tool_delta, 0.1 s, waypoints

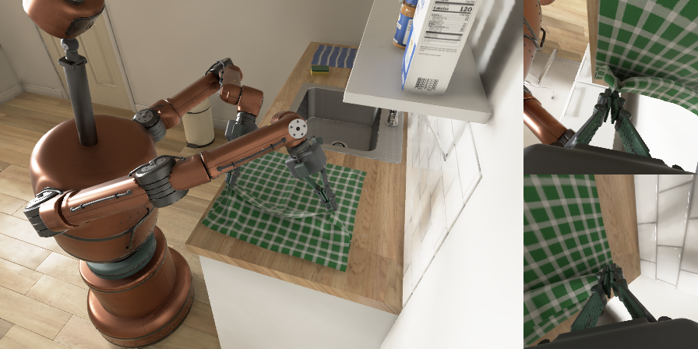R 193 704 647, 50 80 -33, 78 -58 -22, 2. L -104 708 765, -24 63 -74, 95 -2 -32, 3. Camera 1721, -1 67 74, 100 1 0

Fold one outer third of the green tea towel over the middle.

R548470537498494499498 L570499501501493499504
